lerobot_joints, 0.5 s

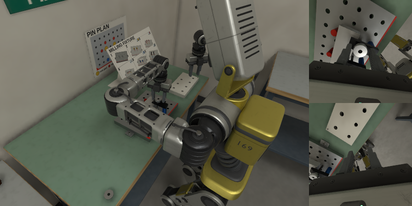R joints 95 82 -81 130 -80 101 -94, 311 -312 157, 0 0 -100, -60 -80 0, 36. L joints 91 5 -88 94 91 -92 -165, 374 -60 107, 0 0 -100, -96 -28 0, 46. Torso joints 407. Base. Camera -36 541 740, 43 -60 -67, -80 -60 2
{"right_j1.pos": 95.5, "right_j2.pos": 81.6, "right_j3.pos": -80.8, "right_j4.pos": 130.0, "right_j5.pos": -79.9, "right_j6.pos": 100.7, "right_j7.pos": -93.9, "right_grip.pos": 33, "left_j1.pos": 90.6, "left_j2.pos": 4.8, "left_j3.pos": -87.8, "left_j4.pos": 93.7, "left_j5.pos": 90.6, "left_j6.pos": -92.2, "left_j7.pos": -164.9, "left_grip.pos": 42, "t1.pos": 406.9, "forward.pos": 0.0, "left.pos": 0.0, "turn_left.pos": 0.0}

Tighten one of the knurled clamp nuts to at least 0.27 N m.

{"right_j1.pos": 96.5, "right_j2.pos": 81.2, "right_j3.pos": -80.1, "right_j4.pos": 129.6, "right_j5.pos": -78.7, "right_j6.pos": 102.0, "right_j7.pos": -93.7, "right_grip.pos": 33, "left_j1.pos": 92.7, "left_j2.pos": 4.8, "left_j3.pos": -88.5, "left_j4.pos": 93.7, "left_j5.pos": 92.7, "left_j6.pos": -91.7, "left_j7.pos": -105.3, "left_grip.pos": 42, "t1.pos": 398.5, "forward.pos": 0.0, "left.pos": 0.0, "turn_left.pos": 0.0}
